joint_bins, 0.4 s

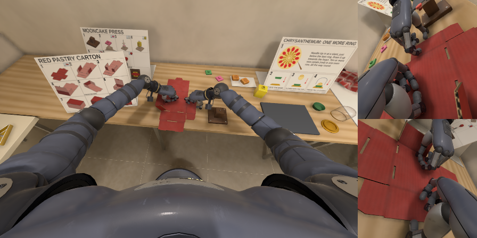R joints 38 29 -50 81 69 -53 -35, 564 -87 -2, 5 8 -100, 45 89 9, 27, tips 16 18 107, 17 75 107, 6 44 74, -10 40 66, -21 39 60. L joints 52 21 -63 57 99 -54 -69, 598 45 -1, 4 -18 -98, -15 97 -18, 0, tips 17 -34 103, 20 -52 102, 6 -44 72, -10 -40 64, -21 -39 58. Torso joints 721. Base. Camera 112 1 615, 50 0 -87, 0 -100 0

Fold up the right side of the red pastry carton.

131 126 127 131 124 124 136 66 128 129 128 128 128 128 128 128 128 128 128 128 128 128 128 128 128 128 129 127 129 129 26 127 142 135 125 115 135 128 128 130 128 128 130 127 128 130 128 128 128 128
